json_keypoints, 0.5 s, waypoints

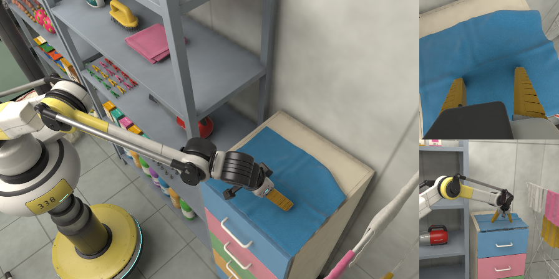R 707 522 1028, 7 49 -87, 99 -14 0, 111. Camera 1016 84 1927, -51 37 -78, 67 74 -8
{"arm": {"points": [698.7, 462.7, 1132.0, 642.7, 530.9, 1027.6, 772.2, 512.3, 1027.9]}}

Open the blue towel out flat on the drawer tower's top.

{"arm": {"points": [690.0, 451.3, 1132.4, 633.5, 516.2, 1026.2, 763.0, 498.4, 1027.0]}}
